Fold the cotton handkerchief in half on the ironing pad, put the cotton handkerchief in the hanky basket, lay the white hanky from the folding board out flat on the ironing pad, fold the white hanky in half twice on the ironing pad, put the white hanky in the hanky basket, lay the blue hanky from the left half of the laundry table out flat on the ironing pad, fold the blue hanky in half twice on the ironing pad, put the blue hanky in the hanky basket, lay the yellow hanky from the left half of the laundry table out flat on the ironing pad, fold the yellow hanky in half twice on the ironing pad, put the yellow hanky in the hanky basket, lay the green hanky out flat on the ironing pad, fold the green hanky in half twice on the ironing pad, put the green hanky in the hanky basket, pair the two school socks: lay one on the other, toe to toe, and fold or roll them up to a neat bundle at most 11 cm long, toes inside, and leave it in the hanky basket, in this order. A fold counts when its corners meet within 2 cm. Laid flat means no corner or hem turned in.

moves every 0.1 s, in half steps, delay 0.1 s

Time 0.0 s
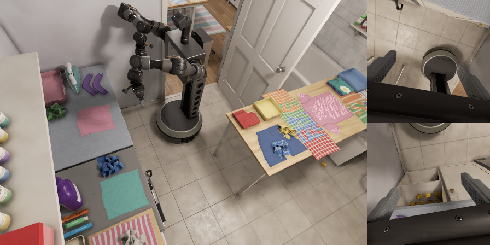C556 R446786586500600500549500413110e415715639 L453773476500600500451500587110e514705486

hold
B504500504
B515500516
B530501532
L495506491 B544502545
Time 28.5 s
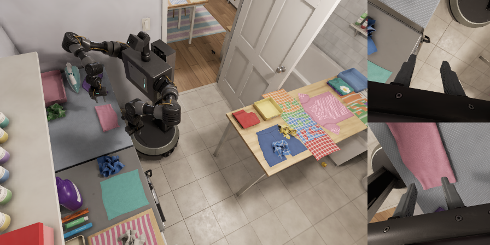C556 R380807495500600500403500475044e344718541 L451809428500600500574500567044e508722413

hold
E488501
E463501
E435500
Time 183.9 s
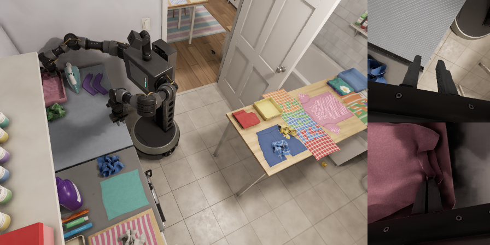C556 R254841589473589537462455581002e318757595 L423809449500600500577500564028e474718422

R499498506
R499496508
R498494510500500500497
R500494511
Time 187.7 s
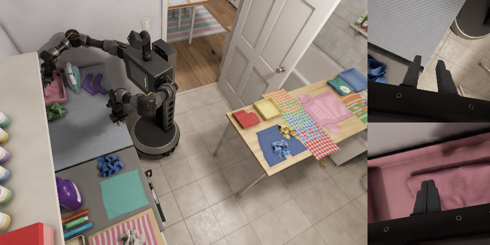C556 R253832542455587482458497591000e319755602 L423809449500600500577500564028e474718422

R491552466
R492542477
R496528485
R500514489
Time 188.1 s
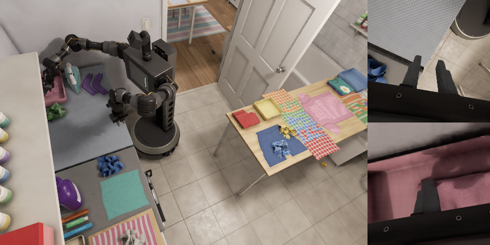C556 R251842534452585478458500591000e318762597 L423809449500600500577500564028e474718422

R503504488
R506500485
R508502482
R507502479
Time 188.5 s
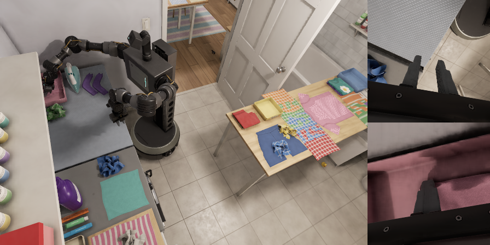C556 R252844532452585478458500591000e318763595 L423809450500600500577500564028e474718422

R507500479e500494480
R509500480
R509500480
R509500480
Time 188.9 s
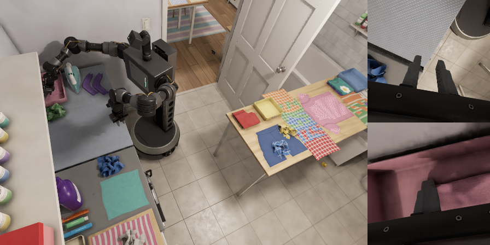C556 R253844527452585478458500591000e318762591 L423809449500600500577500564028e474718422

R507500479
R507500479
R506500481
R508500482
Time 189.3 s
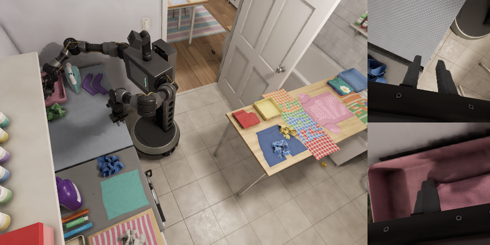C556 R255844523452585478457500591000e318762588 L423809449500600500577500564028e474718422

R506500485
R505498489
R503498493
hold
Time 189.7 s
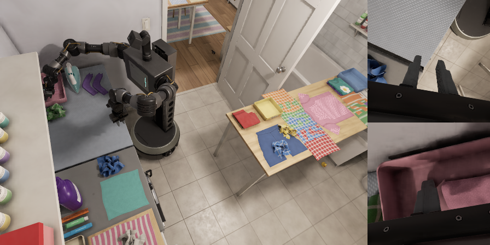C556 R256844520452585478457500590000e318763585 L423809449500600500577500564028e474718422

hold
R500500500
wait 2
R502482512502500496500
R502462525503500493500
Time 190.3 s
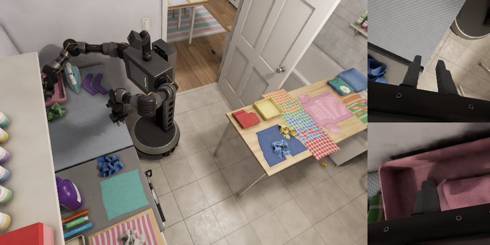C556 R256844520452585478457500590000e318763585 L423809449500600500577500564028e474718422

R501444544507502490500
R500440561510502487500
R499452578514502487500
R498472592521502487500
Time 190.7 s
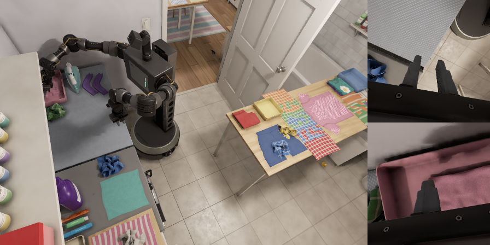C556 R256832532459590484458497591000e318755592 L423809449500600500577500564028e474718422

R496486601524502489500
R495492602524502489500
R495492602524502489500
R496492601524504491500
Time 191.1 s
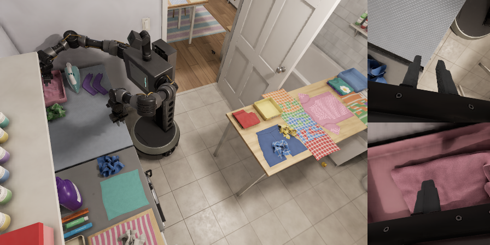C556 R256830550466594498459487590000e319752595 L423809449500600500577500564028e474718422

R497490594523504492500e501486507
R497492584521502492500e504486506
R497492562516502494500e502490501
R499496543510502496500
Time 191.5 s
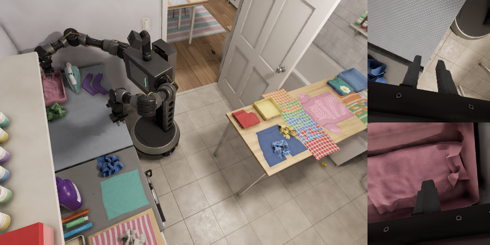C556 R255829569472595512459477588000e319749598 L423809449500600500577500564028e474718422

R499498523505500498500
hold
hold
hold
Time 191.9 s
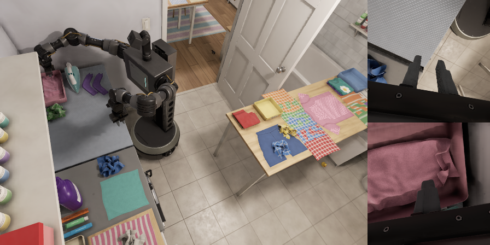C556 R255828573473595515459474588000e319749599 L423809449500600500577500564028e474718422

hold
R499508502500502496500
R499518508498502490500
R497530512495502487500
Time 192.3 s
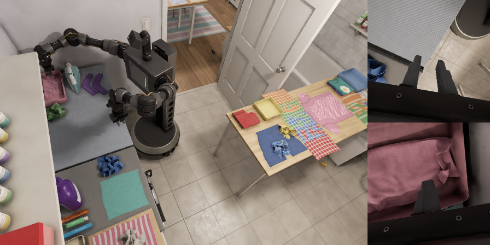C556 R255830573477596515459476588000e319750597 L423809449500600500577500564028e474718422

R496538516494502484500
R497542516494502482500
R497542516494502484500
R497538512
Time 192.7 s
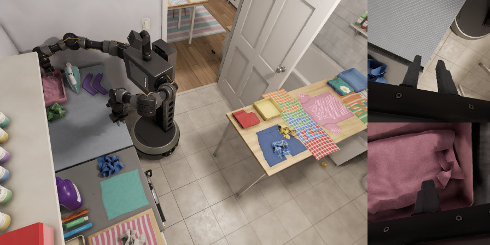C556 R254837576487598512458484589000e318755592 L423809449500600500577500564028e474718422

R496534509499500497500
R499528508
R498518506
R498508504
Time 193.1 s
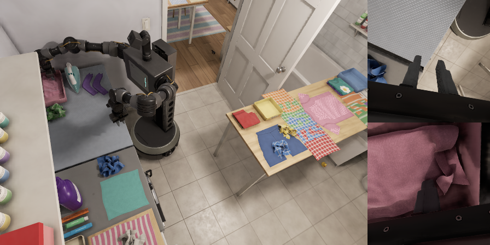C556 R254844578490599510458486590000e318760589 L423809449500600500577500564028e474718422

R498502506
R497500512
R496500516
R495500517
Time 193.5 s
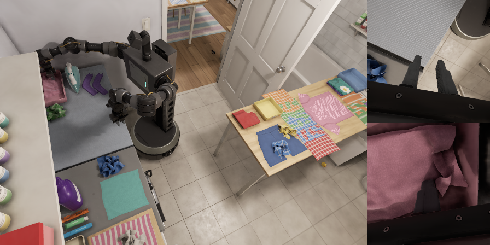C556 R253844580489599510458486590000e318761590 L423809449500600500577500564028e474718422

R495498517502502501500
R497498518506500502500
R498498519510500502500
R498498519512500503500
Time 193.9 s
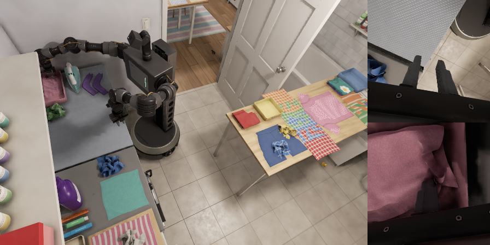C556 R252844583488598513458483589000e318761590 L423809449500600500577500564028e474718422

R497496516514500504500
R497498516514500504500
R496498514514502504500
R496498514513502505500
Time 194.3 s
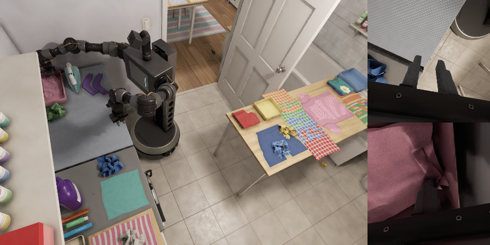C556 R252844587487597522459474588000e318761589 L423809449500600500577500564028e474718422

R497498512511500505500
R500500511510500502500
R499500508506500501500
R500500504504500502500
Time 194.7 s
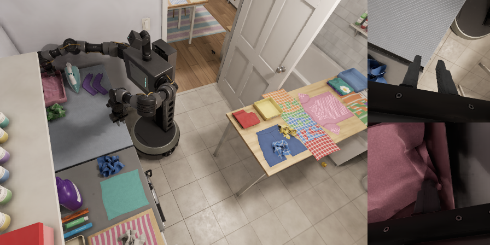C556 R251844589484594529460467586000e318762587 L423809449500600500577500564028e474718422

hold
hold
hold
hold
R500504500
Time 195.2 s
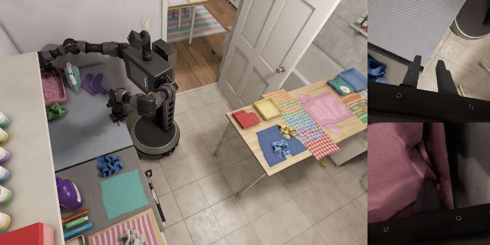C556 R251844590484594530460466585000e318762587 L423809449500600500577500564028e474718422

R500508500
hold
R500502500
hold
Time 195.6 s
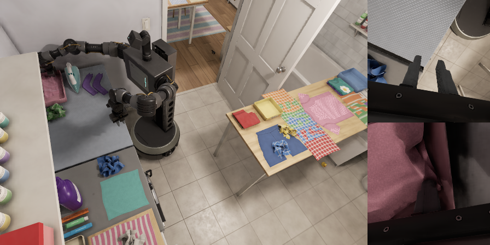C556 R251845590484594530460466585000e318762587 L423809449500600500577500564028e474718422

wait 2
R500494500
R501486498
R501482498
R500480500
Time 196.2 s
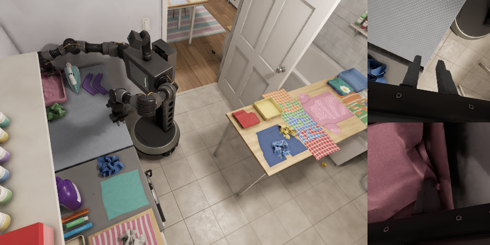C556 R251843589484594530460466585000e318761587 L423809449500600500577500564028e474718422

R500478500
R501478498
R503474493
R505468487
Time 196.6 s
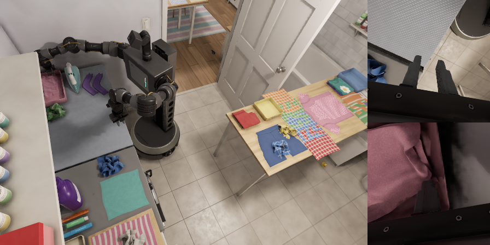C556 R251839589484594530460466585000e318759588 L423809449500600500577500564028e474718422

R508456475497500501500
R514448467496500500500
R518448458492498503500
R520454452487498505500
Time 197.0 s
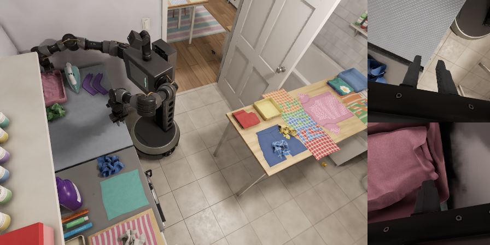C556 R254828582483595527460468586000e319751589 L423809449500600500577500564028e474718422

R522456448484496506500
R521458450485496504500
R520460452487496505500e508468523
R519466456487498505500e507468518
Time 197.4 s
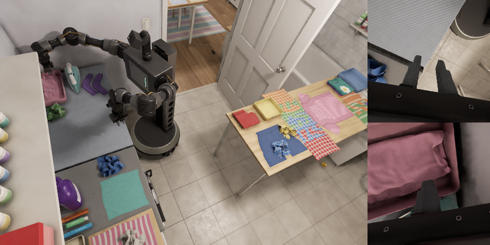C556 R257821573478596518459475588000e320746595 L423809450500600500577500564028e474718422

R514474467490498504500e507474514
R509482478493498501500e506482507
R507492490
hold
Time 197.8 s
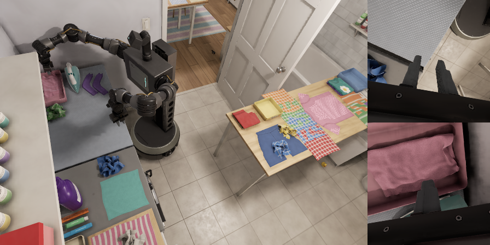C556 R260816567476596511459479589000e321740598 L423809449500600500577500564028e474718422

hold
hold
R500498500
R502500494501496498500
R506504485503490497500
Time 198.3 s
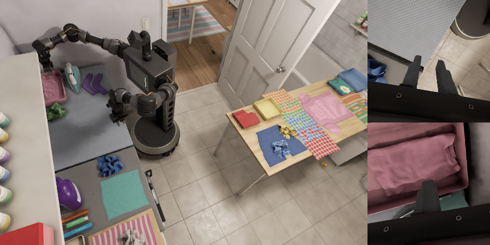C556 R260816567476596511458479588000e321740598 L423809449500600500577500564028e474718422

R514508473509482495500
R520510463512474492500
R523510457515470489500
R523512457515468489500
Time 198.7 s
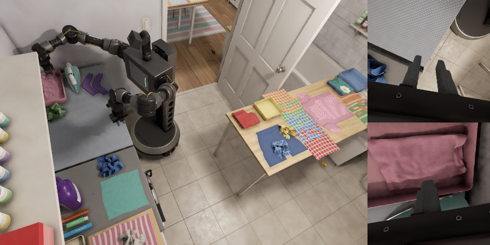C556 R264818560479597515442475578000e321740590 L423809449500600500577500564028e474718422

R523512456515468489500
R523512456515466489500
R521510455515468489500
R521512457515468489500
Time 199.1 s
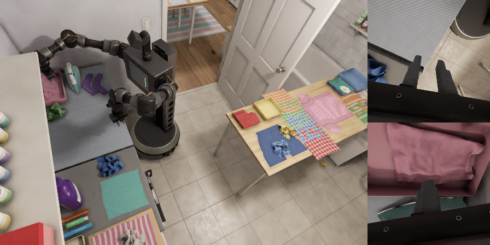C556 R268820552482596520426473562000e322740580 L423809449500600500577500564028e474718422

R521512457514468488500
R523512457514468488500
R523510457515468489500
R521510455515468491500
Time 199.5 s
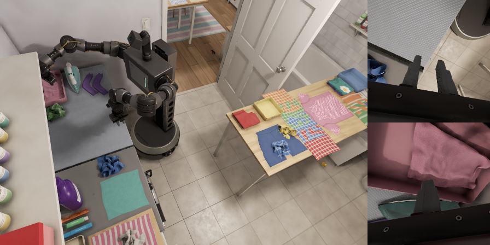C556 R272822542485595526412475540000e324742567 L423809449500600500577500564028e474718422

R521512455515468489500
R521510457515468489500
R521510457515468489500
R521510457513468490500
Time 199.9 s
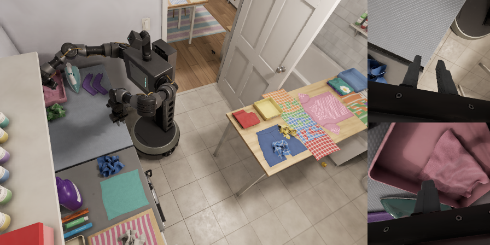C556 R276825533485593533404479516000e328745553 L423809449500600500577500564028e474718422

R520512458513470490500
R518510464513472490500
R515508470511476494500
R511506479508484497500
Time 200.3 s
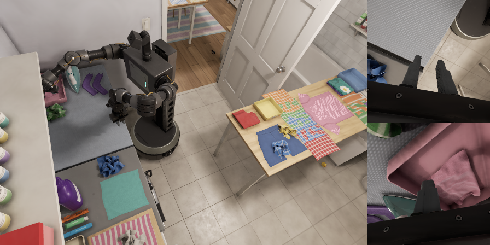C556 R280827524483591539401485492000e336750538 L423809449500600500577500564028e474718422

R507504488503490497500
hold
hold
hold
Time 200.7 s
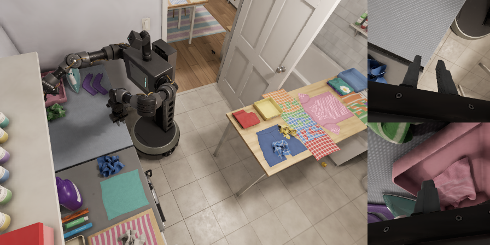C556 R281827523483590540402487487000e337751536 L423809449500600500577500564028e474718422

hold
R507498503502502501510
R514498508502504501525
R521496511503506499500
R526496515501508498529
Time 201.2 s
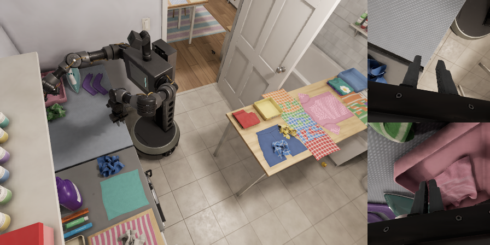C556 R283827524483590541402487489019e336749538 L423809449500600500577500564028e474718422

R530496517501508498500
R529496519503508499515
R528496516502508501500
R526498515502508501506
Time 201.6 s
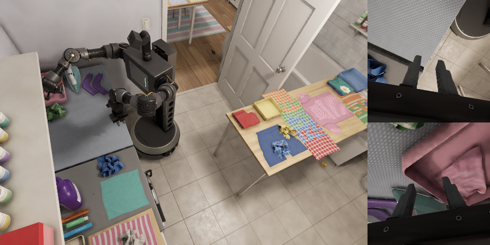C556 R289827527486589543401488494054e334744542 L423809449500600500577500564028e474718422

R519498510
R514500508501504498500
hold
hold
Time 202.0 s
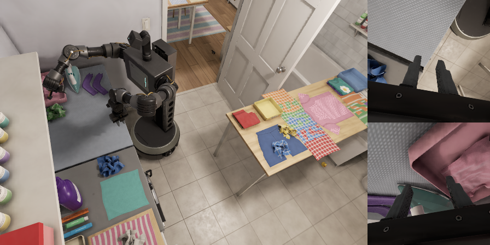C556 R292826529487589544401487497060e333742545 L423809449500600500577500564028e474718422

hold
R491502501495494502494
R478504501488488503500
R465506505481480503492
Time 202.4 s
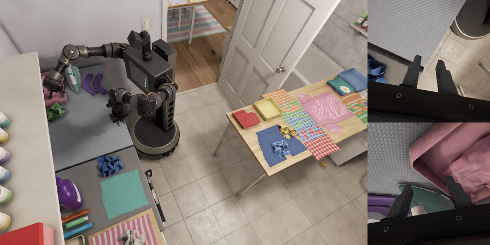C556 R291827529486590541401487495054e332741548 L423809449500600500577500564028e474718422

R458508506477476503500
R456508505474474504492
R455506503473474506500
R457508503473474506492e471504583
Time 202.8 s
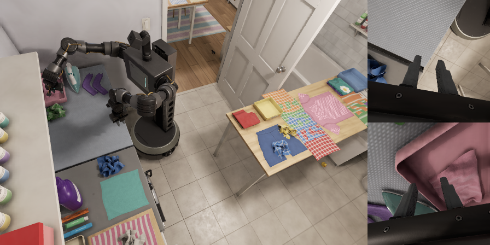C556 R283828530478595523403482481040e326738564 L423809449500600500577500564028e474718422

R455506503473474506500e471516588
R455506503473474506492e473526589
R455508505475476507500e479530585
R452514506476476505492e482540577
